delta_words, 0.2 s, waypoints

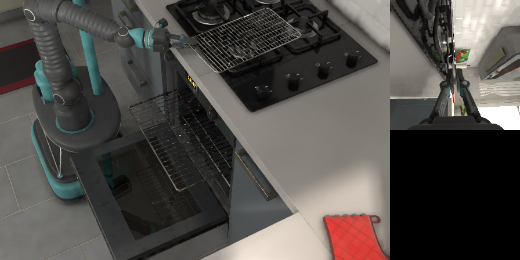R -19 1069 1313, 99 -2 -17, -2 -100 0, 5. Camera 2032, -1 76 65, 100 1 0

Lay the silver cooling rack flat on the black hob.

R left 1 down 2 tipright 1 close 4
